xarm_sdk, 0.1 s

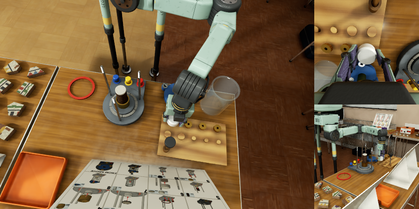R 635 229 820, 0 0 -100, -1 -100 0, 49. Base. Camera 883 134 1457, -43 4 -90, -8 99 8
arm.set_servo_cartesian([635.0, 228.9, 820.3, 180.0, -0.1, -0.4])
arm.set_gripper_position(344)
base.move(0.0, 0.0, 0.0)

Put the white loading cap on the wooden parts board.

arm.set_servo_cartesian([635.0, 228.6, 805.7, 179.9, -0.2, 0.1])
arm.set_gripper_position(312)
base.move(-0.1, 0.0, 0.0)
